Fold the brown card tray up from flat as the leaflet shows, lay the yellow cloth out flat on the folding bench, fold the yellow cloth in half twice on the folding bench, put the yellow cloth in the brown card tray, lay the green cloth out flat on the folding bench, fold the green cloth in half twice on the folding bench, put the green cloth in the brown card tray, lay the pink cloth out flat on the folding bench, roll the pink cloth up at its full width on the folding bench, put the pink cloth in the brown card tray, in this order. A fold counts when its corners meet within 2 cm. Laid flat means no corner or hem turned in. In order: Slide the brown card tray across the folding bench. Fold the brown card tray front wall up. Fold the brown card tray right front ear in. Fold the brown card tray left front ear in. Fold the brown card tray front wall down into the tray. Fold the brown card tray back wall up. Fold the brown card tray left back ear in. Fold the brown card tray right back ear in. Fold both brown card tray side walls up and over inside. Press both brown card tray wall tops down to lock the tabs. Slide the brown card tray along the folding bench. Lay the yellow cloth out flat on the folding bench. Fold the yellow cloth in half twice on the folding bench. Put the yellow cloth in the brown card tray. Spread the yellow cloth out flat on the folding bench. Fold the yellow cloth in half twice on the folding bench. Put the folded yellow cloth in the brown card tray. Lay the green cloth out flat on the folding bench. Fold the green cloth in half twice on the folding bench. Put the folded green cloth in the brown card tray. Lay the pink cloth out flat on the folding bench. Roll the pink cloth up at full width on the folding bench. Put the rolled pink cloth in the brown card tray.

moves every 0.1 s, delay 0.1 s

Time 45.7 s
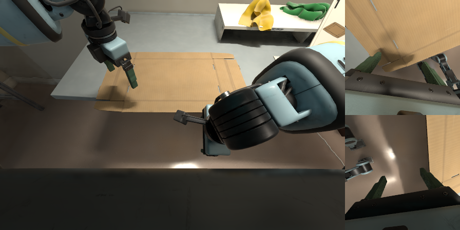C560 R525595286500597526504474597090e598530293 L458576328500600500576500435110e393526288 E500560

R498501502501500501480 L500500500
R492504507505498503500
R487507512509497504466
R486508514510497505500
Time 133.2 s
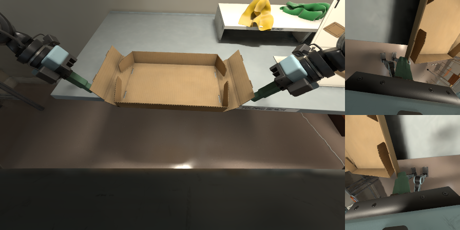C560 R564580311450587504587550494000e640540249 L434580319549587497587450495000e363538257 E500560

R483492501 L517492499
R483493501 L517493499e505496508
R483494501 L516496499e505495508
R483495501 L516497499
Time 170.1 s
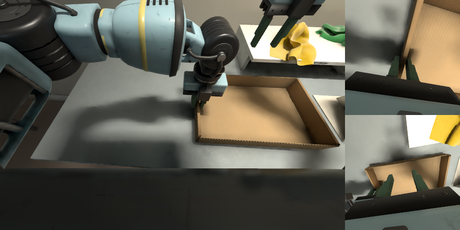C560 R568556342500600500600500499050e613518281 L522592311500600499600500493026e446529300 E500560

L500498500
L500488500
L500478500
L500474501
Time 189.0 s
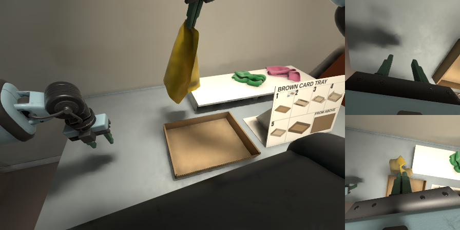C549 R514528367487591540582487556002e584507312 L435606306500600500596500529050e378538256 E483549

hold
hold
hold
hold
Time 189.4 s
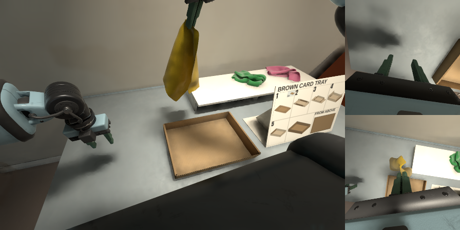C549 R514528367487591540582487556002e584507312 L435606306500600500596500529050e378538256 E483549

hold
hold
hold
hold
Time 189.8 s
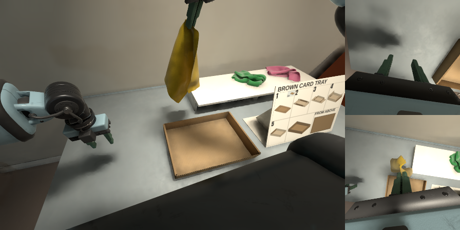C549 R514528367487591540582487556002e584507312 L435606306500600500596500529050e378538256 E483549

hold
hold
hold
hold
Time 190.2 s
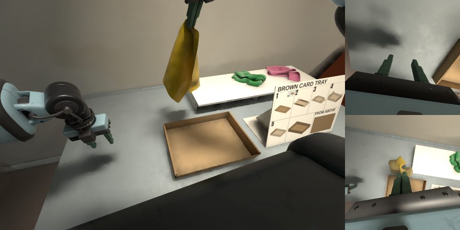C549 R514528367487591540582487556002e584507312 L435606306500600500596500529050e378538256 E483549

hold
hold
hold
hold
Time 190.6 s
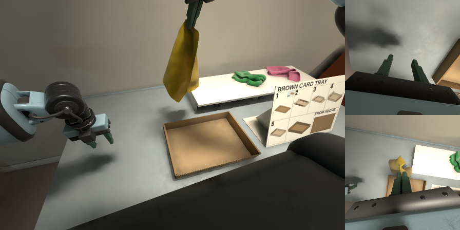C549 R514528367487591540582487556002e584507312 L435606306500600500596500529050e378538256 E483549

hold
hold
hold
hold
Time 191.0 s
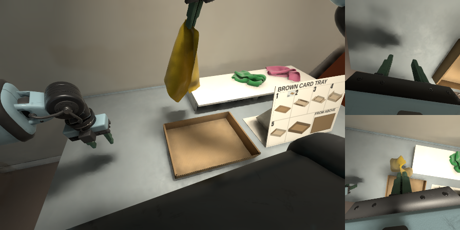C549 R514528367487591540582487556002e584507312 L435606306500600500596500529050e378538256 E483549

hold
hold
hold
hold
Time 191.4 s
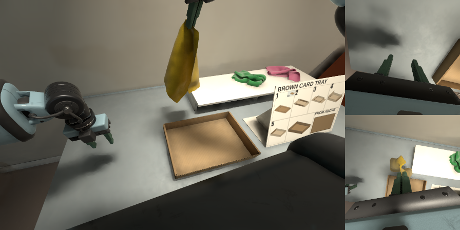C549 R514528367487591540582487556002e584507312 L435606306500600500596500529050e378538256 E483549

hold
hold
hold
hold
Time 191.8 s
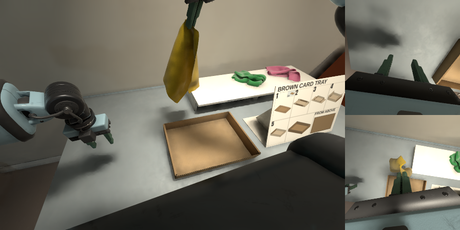C549 R514528367487591540582487556002e584507312 L435606306500600500596500529050e378538256 E483549

hold
hold
hold
hold
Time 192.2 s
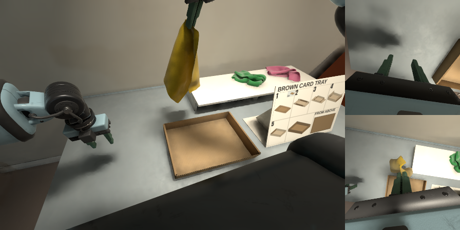C549 R514528367487591540582487556002e584507312 L435606306500600500596500529050e378538256 E483549

hold
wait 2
B500503500
B500509500
R498500499 B500517500
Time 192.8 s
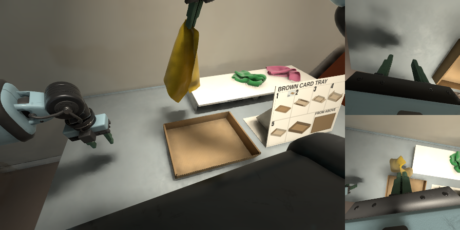C549 R514528367487591540582487556002e584507312 L435606306500600500596500529050e378538256 E483549

B500524500
B500528500
B500530500
B500530499
